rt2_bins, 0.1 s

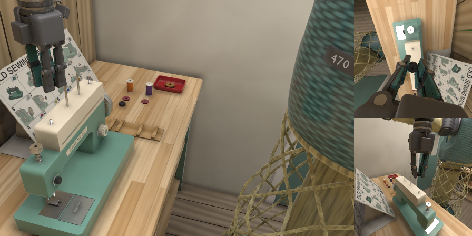R 585 -375 354, 0 0 -100, 44 -90 0, 22. Base. Camera 634 264 694, -41 -70 -58, -89 45 9

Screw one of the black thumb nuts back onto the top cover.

0 131 131 123 129 128 130 228 128 128 128
